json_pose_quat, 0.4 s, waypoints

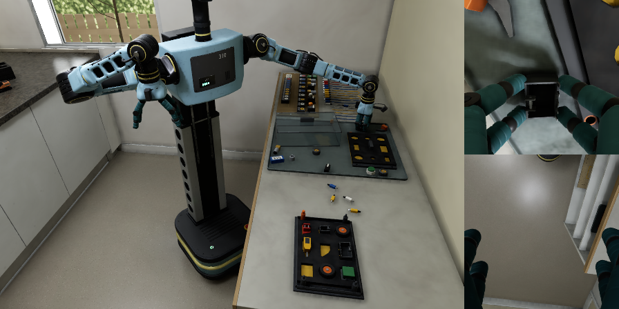R 329 -334 390, 0 0 -100, 57 82 0, 112, tips 19 -66 131, 19 66 131, -19 66 131, -19 -66 131. L 379 652 27, 0 1 -100, 41 -91 0, 28, tips 18 22 130, 19 -22 131, -19 -22 131, -19 22 131. Base. Camera 1210 -621 881, -69 43 -58, 56 83 -5
{"right": {"position": [0.329, -0.334, 0.390], "rotation": [0.001, 0.300, 0.954, -0.001], "gripper": 0.112, "thumb": [0.019, -0.066, 0.131], "index": [0.019, 0.066, 0.131], "middle": [-0.019, 0.066, 0.131], "ring": [-0.019, -0.066, 0.131]}, "left": {"position": [0.379, 0.652, 0.027], "rotation": [0.002, -0.978, -0.208, -0.001], "gripper": 0.028, "thumb": [0.018, 0.022, 0.130], "index": [0.019, -0.022, 0.131], "middle": [-0.019, -0.022, 0.131], "ring": [-0.019, 0.022, 0.131]}, "base": [0.000, 0.000, 0.000]}

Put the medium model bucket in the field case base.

{"left": {"position": [0.379, 0.652, 0.033], "gripper": 0.012, "thumb": [0.018, 0.011, 0.127], "index": [0.019, -0.003, 0.125], "middle": [-0.019, -0.002, 0.124], "ring": [-0.019, 0.004, 0.125]}}
